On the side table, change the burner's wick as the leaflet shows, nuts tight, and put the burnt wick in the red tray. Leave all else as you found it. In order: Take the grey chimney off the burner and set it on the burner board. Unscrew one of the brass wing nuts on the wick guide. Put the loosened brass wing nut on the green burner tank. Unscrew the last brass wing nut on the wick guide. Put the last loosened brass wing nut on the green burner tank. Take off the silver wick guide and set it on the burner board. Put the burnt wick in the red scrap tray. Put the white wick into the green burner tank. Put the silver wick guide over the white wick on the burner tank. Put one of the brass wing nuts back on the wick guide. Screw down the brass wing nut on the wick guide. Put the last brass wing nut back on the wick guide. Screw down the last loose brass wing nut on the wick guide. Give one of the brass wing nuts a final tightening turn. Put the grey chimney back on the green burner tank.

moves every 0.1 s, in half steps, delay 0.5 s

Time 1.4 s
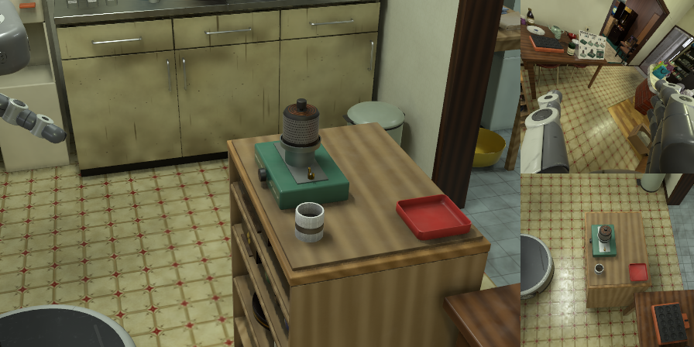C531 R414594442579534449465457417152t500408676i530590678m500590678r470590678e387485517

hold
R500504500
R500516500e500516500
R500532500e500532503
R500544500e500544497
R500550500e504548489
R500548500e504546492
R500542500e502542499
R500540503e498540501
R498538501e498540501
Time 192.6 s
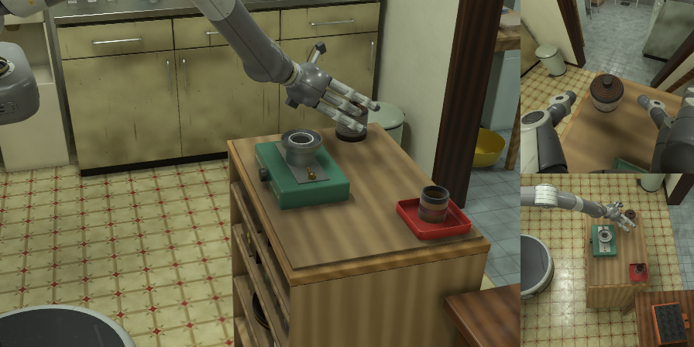C531 R546668626568558545555500416110t500433676i530625657m500565678r470623658e445556553

Rt500490499i500484508m500512499r500484508
Rt500494499r500490504
Rt500496499
hold
R505508504t500508500i500491500m500491500r500492500
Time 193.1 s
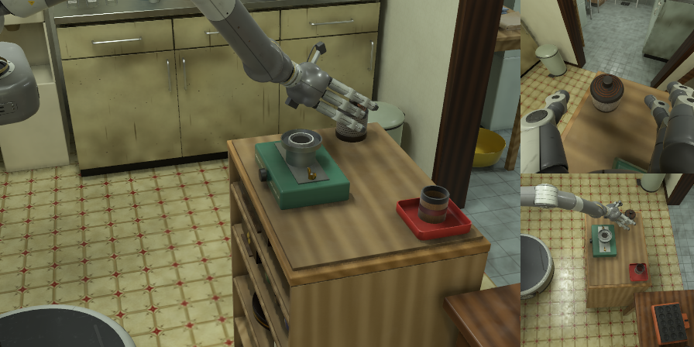C531 R546668626568558545555500416141t500416678i530602673m500581679r470603672e445556553

R516522511t500512500i500488500m500488500r500488500
R524534514i500489500m500489500r500489500e514536522
R529538518502502499500t500509499i500490499m500490499r500489499
R525534519t500507499i500489499m500490499r500489499
R521528514t500507500i500489500m500489500r500489500
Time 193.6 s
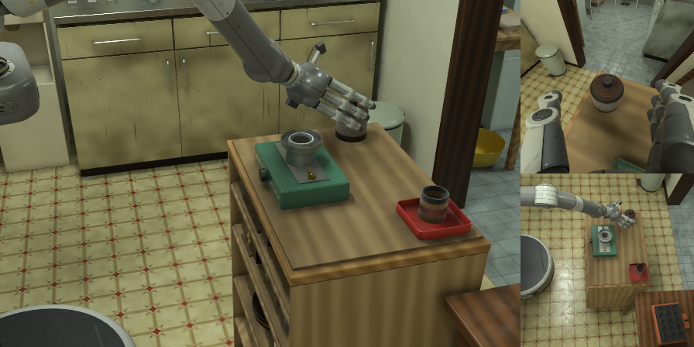C531 R546668626568558545555500416152t500408676i530590678m500591678r470590678e445556553

R517520512t500507500i500488500m500488500r500488500
R512516509t500507499i500488500m500488500r500487500
R509512505t500508499i500488500m500489500r500488500
Rt500508499i500488500m500488500r500488500
Rt500509500i500488500m500488500r500488500
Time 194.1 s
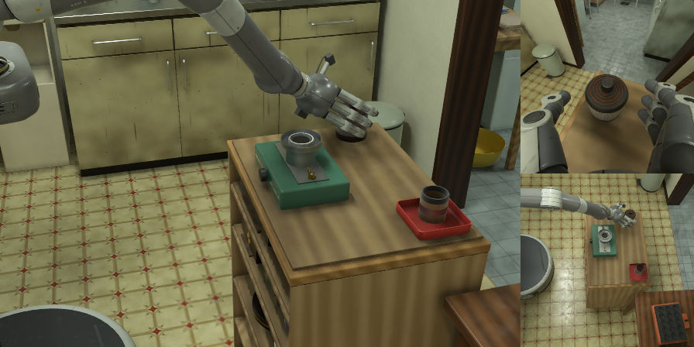C531 R553678631569557545554500416122t500424676i530569678m500570678r470569678e449568558

Rt500510500i500489500m500488500r500489500
Rt500511500i500495500m500495500r500495500
Rt500511500i500496500m500495500r500496500
R498500501t500511500m500501500
Rt500505500i500499500m500499500r500499500
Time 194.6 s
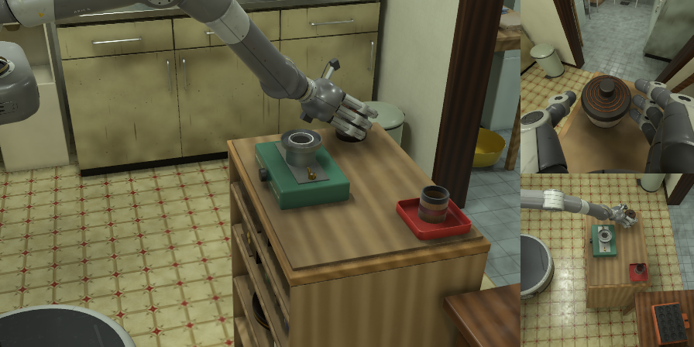C531 R555680632569557545554500416094t500435676i530551678m500552678r470551678e450572559

Rt500505500i500497500m500496500r500497500
Rt500514499i500492499m500489499r500491499
Rt500524496i500487498m500484498r500485498
R499488498t500524496
R496468495500502500500t500526495i500488498m500481497r500483497
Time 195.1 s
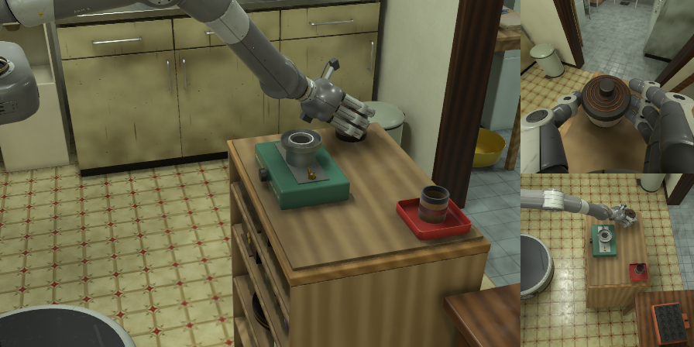C531 R555680632569557545554500416077t500447676i530545678m500548678r470545678e450572559

R489444483500506500500t500523496i500489498m500482497
R475432464500512500500t500521497i500490499m500483498r500485498
R463432445500516500500t500520497i500492499m500485498r500486498
R456438433500516500500t500519497r500487498
R451444427500516500500t500518498i500493499m500486498r500488498
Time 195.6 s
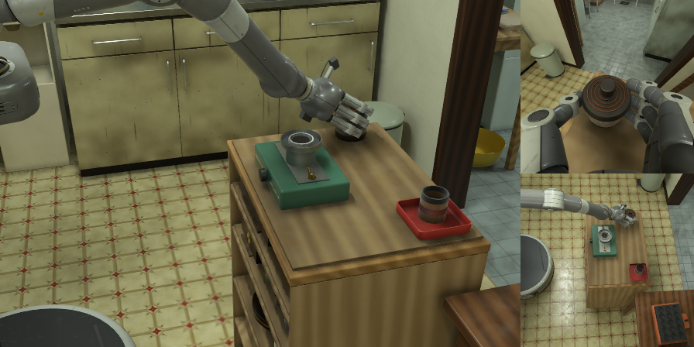C531 R555679632569557544554500416073t500449676i530540678m500546678r470544678e450571559

R450450422500516500500m500487498
R450454422500516500500t500517498i500494499
R448458424498516501500
R446462421498518501500
R446466418500518500500e453444488
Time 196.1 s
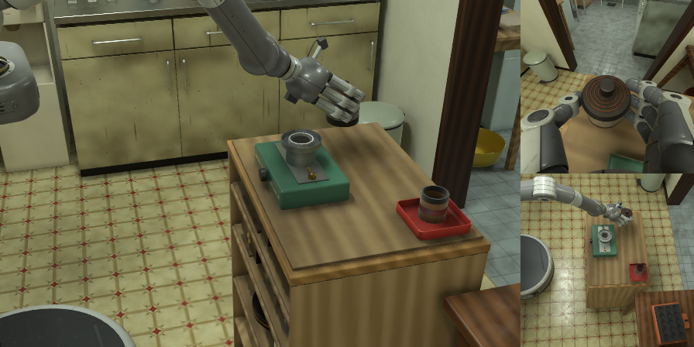C531 R546662619574557536544500410073t500449676i530539678m500545678r470543678e443550558

R447472419500516500500
R450478422500516500500
R455488429500514500500
R462502441500512500500
R472512458500510500500
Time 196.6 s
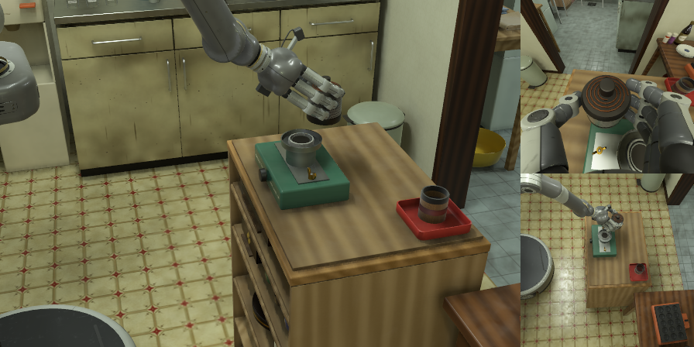C531 R530650595579557523527500404073t500449676i530539678m500545678r470543678e428528552

R484518477500506500500
R493516488498504501500
hold
hold
hold
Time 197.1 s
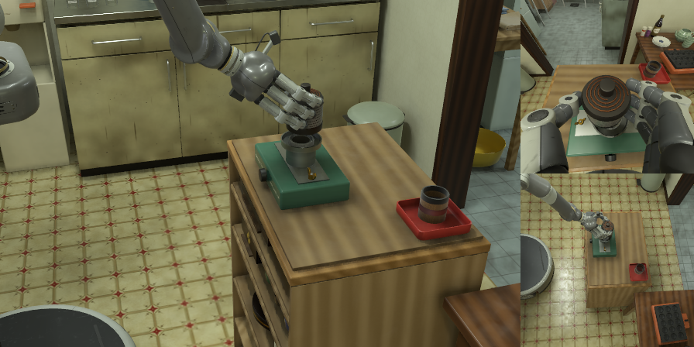C531 R519648578581557513516501401073t500449676i530539678m500545678r470543678e421522547

hold
hold
hold
hold
hold
R500500500
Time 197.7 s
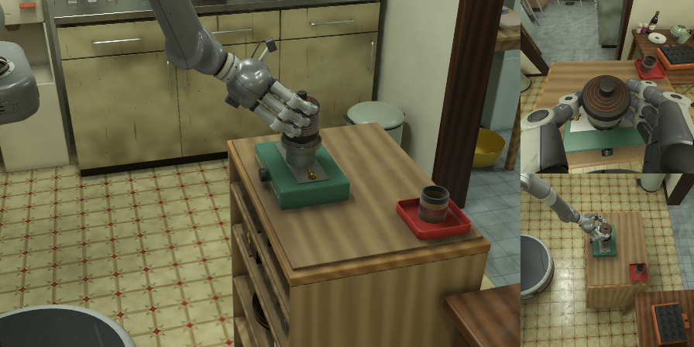C531 R518650576581557512514500401073t500449676i530539678m500545678r470543678e422523547

R502504499
R503508500
R502510499
R500510500
R500508500
R500508500
R500510500
R497510500
R497508500
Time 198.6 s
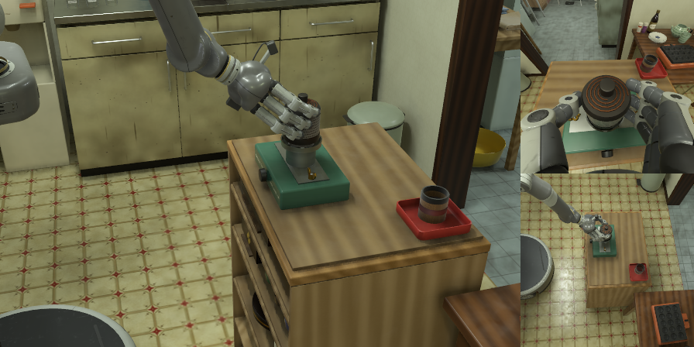C531 R519653576581557512514500401073t500449676i530539678m500545678r470543678e424524547

hold
R500502500
hold
hold
Rt500509499i500497499m500493499r500494499
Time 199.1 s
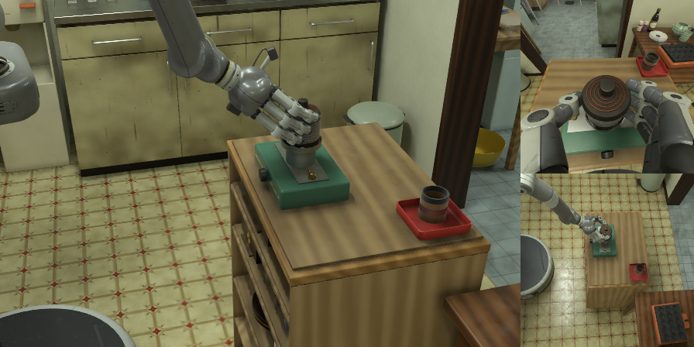C531 R519655576581557512514500401073t500449676i530539678m500545678r470543678e426526547

Rt500501500i500499500m500499500r500499500
R500500500t500499500i500502500m500502500r500502500
Rt500498500i500503500m500503500r500503500
Rt500497500i500504500m500504500r500504500
Rt500492500i500513500m500508500r500511500
Rt500484500i500522500m500516500r500518500
R497498500t500486500i500521500m500515500r500518500
R483484498t500492500
R468468495r500505500
R454452493
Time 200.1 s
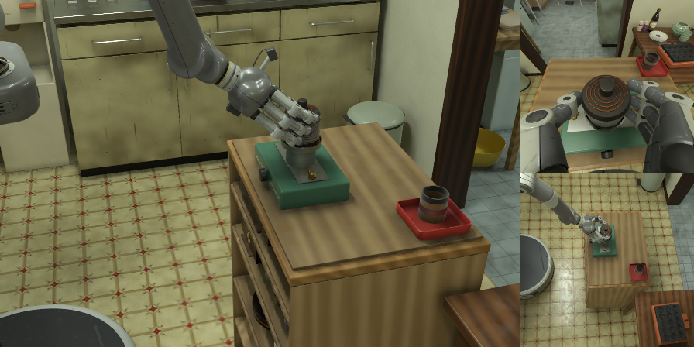C531 R519655576581557511514500401080t500445676i530543678m500549678r470546678e426526547

R448442492
R447434493
R447428493
R452434494
R462446494
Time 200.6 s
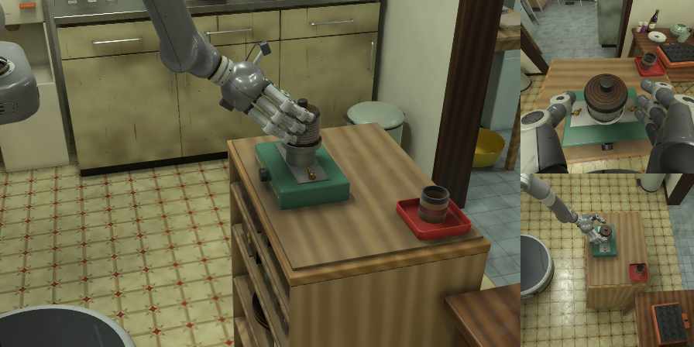C531 R512649575581557512514500401109t500432676i530565678m500565678r470565678e419520547

R474462495
R483476498
R492488499
hold
hold
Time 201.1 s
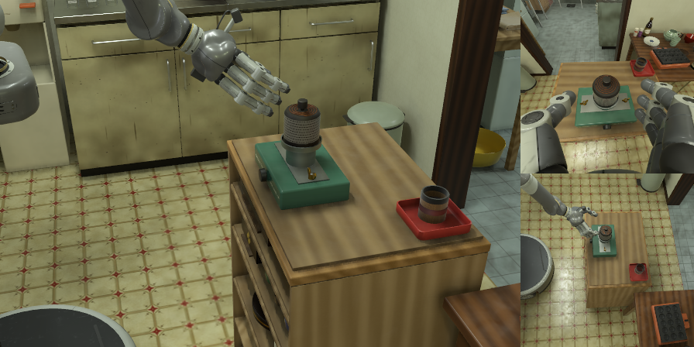C531 R499631574581557511514500401109t500432676i530565678m500565678r470565678e398505549

hold
hold
hold
hold
hold
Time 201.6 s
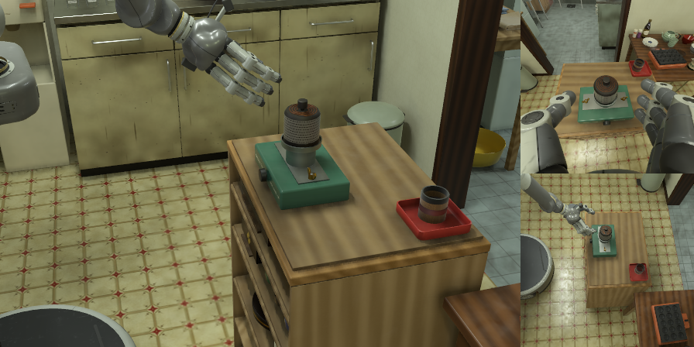C531 R497628573581557512514500401109t500432676i530565678m500565678r470565678e393503550

hold
hold
hold
hold
hold
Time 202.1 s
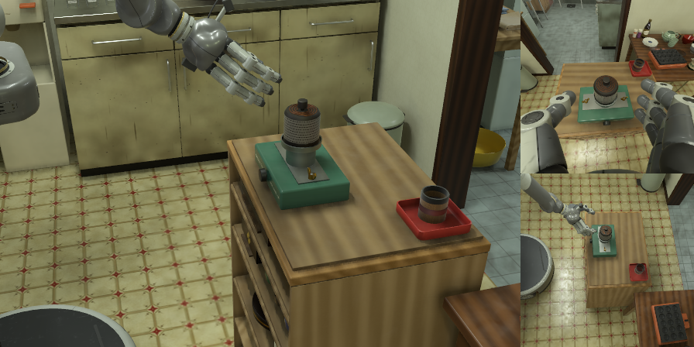C531 R497628573581557512514500401109t500432676i530565678m500565678r470565678e393503550

hold
hold
hold
hold
hold
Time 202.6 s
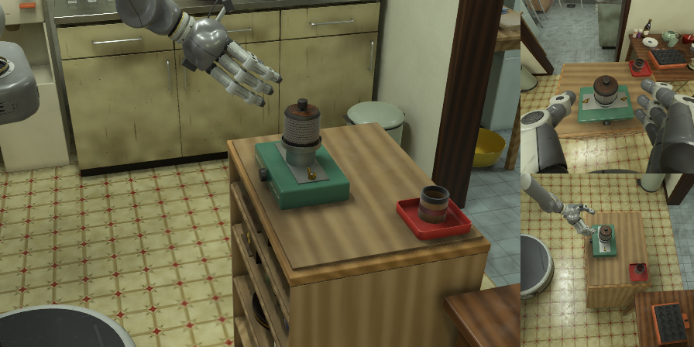C531 R497628573581557512514500401109t500432676i530565678m500565678r470565678e393503550

done
